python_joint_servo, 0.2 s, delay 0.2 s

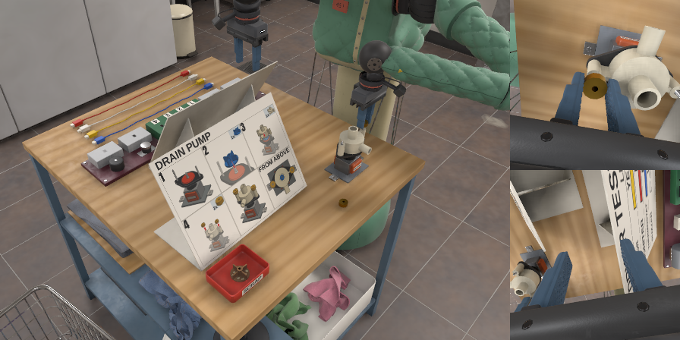R joints 117 31 -105 103 -68 85 -102, 734 -38 331, 0 0 -100, -18 -98 0, 55. L joints 70 62 -68 133 86 -100 148, 561 260 150, 0 1 -100, 98 -19 0, 25. Torso joints 695. Base. Camera 1681 646 948, -62 -43 -65, -57 82 0
right.servo_j([2.045, 0.541, -1.831, 1.798, -1.182, 1.477, -1.778])
right.gripper.move(0.055)
left.servo_j([1.230, 1.084, -1.187, 2.329, 1.503, -1.741, 2.585])
left.gripper.move(0.025)
torso.move(0.695)
base.move(0.000, 0.000, 0.000)

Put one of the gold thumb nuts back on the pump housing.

left.servo_j([1.219, 1.086, -1.192, 2.330, 1.489, -1.733, 2.582])
left.gripper.move(0.018)
